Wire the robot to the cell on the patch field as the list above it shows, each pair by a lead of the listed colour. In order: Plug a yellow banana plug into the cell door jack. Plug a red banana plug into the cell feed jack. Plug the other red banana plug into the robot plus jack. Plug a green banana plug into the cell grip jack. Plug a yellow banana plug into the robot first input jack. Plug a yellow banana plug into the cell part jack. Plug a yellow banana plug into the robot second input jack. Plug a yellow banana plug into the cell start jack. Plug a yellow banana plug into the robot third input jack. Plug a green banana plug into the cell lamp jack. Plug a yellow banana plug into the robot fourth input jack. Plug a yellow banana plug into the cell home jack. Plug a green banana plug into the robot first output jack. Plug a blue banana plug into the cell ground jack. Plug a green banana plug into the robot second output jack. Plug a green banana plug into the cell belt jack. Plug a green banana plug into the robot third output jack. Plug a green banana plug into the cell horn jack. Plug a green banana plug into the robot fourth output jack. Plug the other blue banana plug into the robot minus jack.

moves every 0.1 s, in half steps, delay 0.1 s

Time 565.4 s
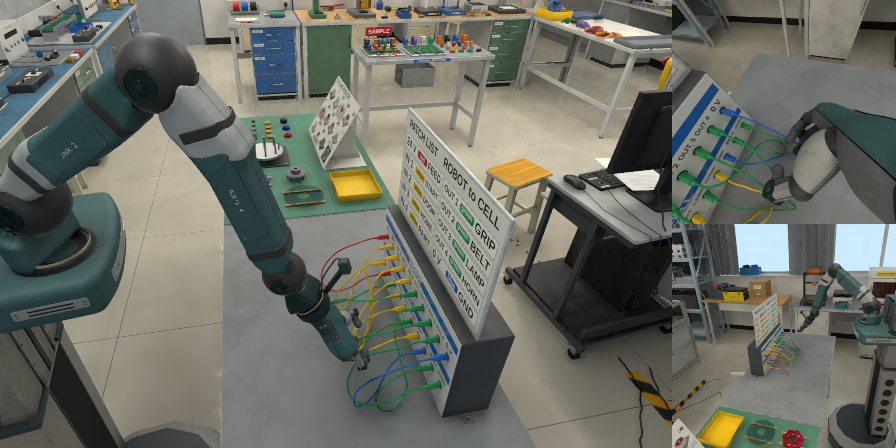C536 R511674393552565556528549417023t516520607i516573608m507544574e441545391

R433500581500482476500
R432504581500480476500
R432504581500480474500
R433502581502480474500
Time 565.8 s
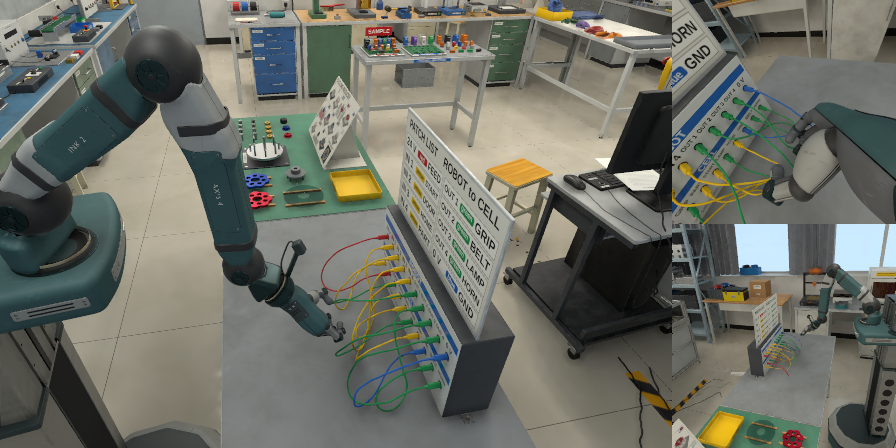C536 R497673408555557562546541421023t516520607i516573608m507544574e443548399

R438500580502478474500
R442502578502478476500
R447504571503480478500
R459502557505484482500
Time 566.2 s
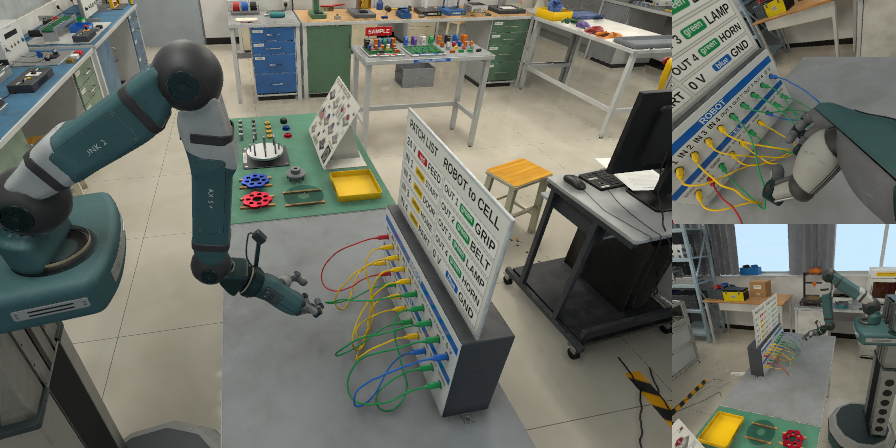C536 R485673423554547570564532430023t516520607i516573608m507544574e448556409

R472500540504488488500
R487500522501494494500
R495502507
hold
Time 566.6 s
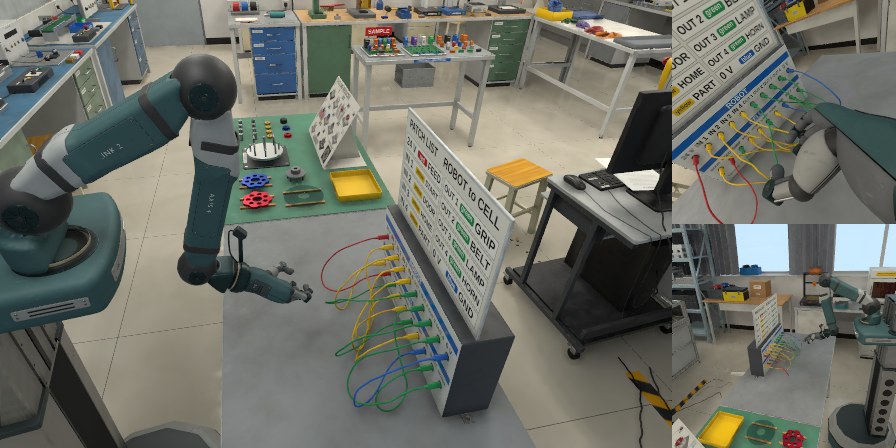C536 R480673430552542574570528435023t516520607i516573608m507544574e449559413

hold
hold
hold
hold
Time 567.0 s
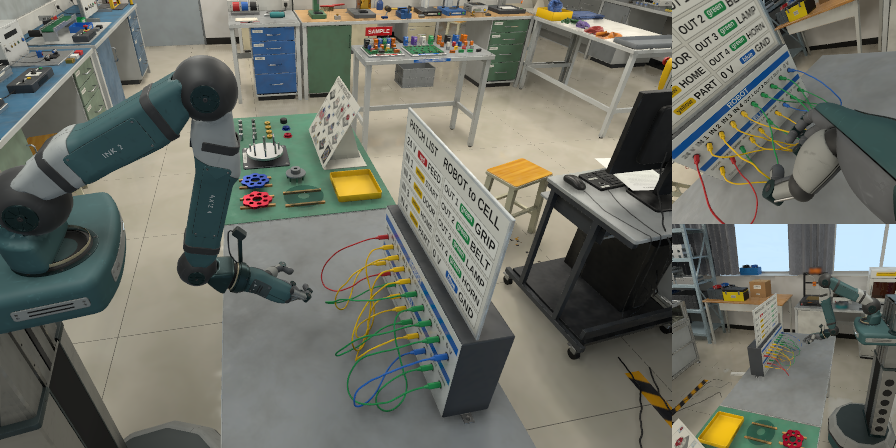C536 R480673430552542574570528435023t516520607i516573608m507544574e449559413

hold
hold
hold
hold
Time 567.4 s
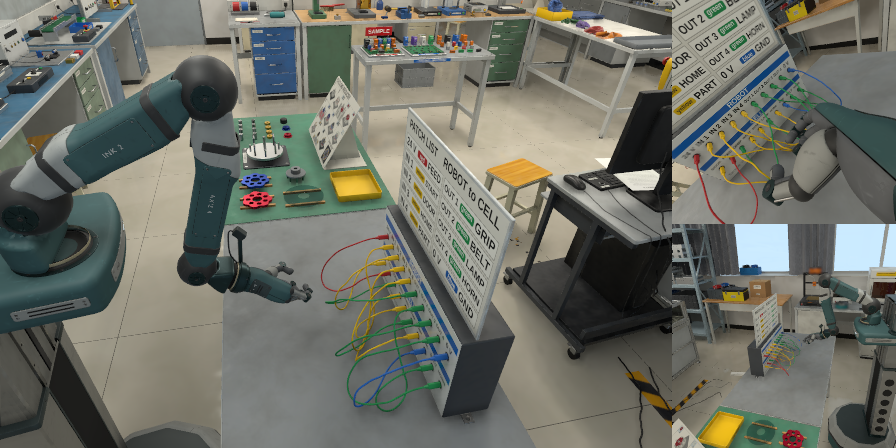C536 R480673430552542574570528435023t516520607i516573608m507544574e449559413

done
